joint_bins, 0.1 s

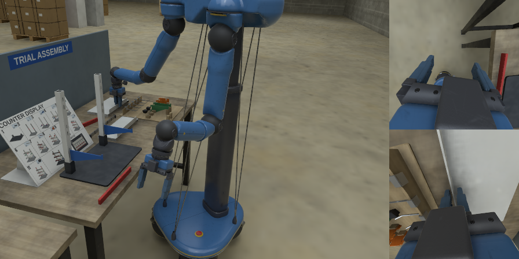R joints 71 28 59 0 -88 -116, 247 -705 772, -1 0 -100, 71 -71 -1, 17. L joints 26 0 112 0 -91 6, 462 396 860, 31 14 -94, 51 -86 4, 94. Torso joints 686. Base. Camera 813 1255 1537, -47 -78 -42, -87 50 4

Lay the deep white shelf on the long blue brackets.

128 128 128 128 128 128 4 128 128 128 128 128 128 255 128 128 128 128
